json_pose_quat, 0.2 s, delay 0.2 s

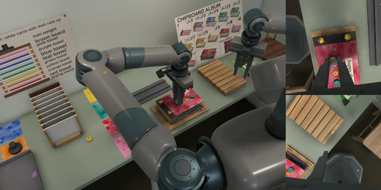R 492 -252 166, 0 0 -100, -74 -67 0, 32. L 517 32 87, 0 0 -100, 98 20 0, 22. Camera -182 380 966, 66 -18 -73, -33 -94 -7
{"right": {"position": [0.492, -0.252, 0.166], "rotation": [0.002, -0.914, 0.407, 0.002], "gripper": 0.032}, "left": {"position": [0.517, 0.032, 0.087], "rotation": [0.001, -0.633, -0.774, 0.001], "gripper": 0.022}}

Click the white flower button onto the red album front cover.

{"left": {"position": [0.518, 0.023, 0.086], "rotation": [0.000, -0.633, -0.774, 0.001], "gripper": 0.015}}
